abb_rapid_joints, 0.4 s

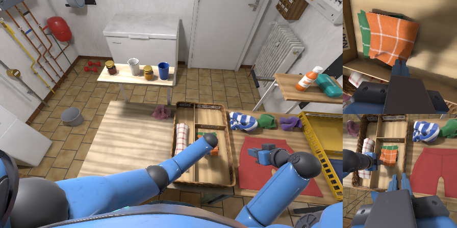R joints 38 -9 138 28 -109 -38, 388 -328 284, 50 18 -85, 27 -96 -5, 13. L joints -46 26 55 -9 -72 -42, 478 -144 51, 22 0 -98, -98 -1 -22, 5. Torso joints 802. Base. Head 6 54. Camera 103 7 918, 58 6 -81, 10 -99 0
T_ROB_R: MoveAbsJ [37.6,-9.1,138.4,27.9,-108.6,-38.3], vmax, fine, tool0;
T_ROB_R: g_MoveTo 13.1;
T_ROB_L: MoveAbsJ [-45.7,26.1,54.8,-9.2,-72.2,-41.8], vmax, fine, tool0;
T_ROB_L: g_MoveTo 4.5;
Set_torso [801.6];
Set_base [0.0,0.0,0.0];
Set_head [5.7,54.2];

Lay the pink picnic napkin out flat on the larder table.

T_ROB_R: MoveAbsJ [37.6,-9.0,138.4,27.9,-108.6,-38.3], vmax, fine, tool0;
T_ROB_L: MoveAbsJ [-45.5,27.3,50.4,-9.1,-69.4,-41.3], vmax, fine, tool0;
T_ROB_L: g_MoveTo 7.2;
Set_base [0.0,-0.1,0.0];
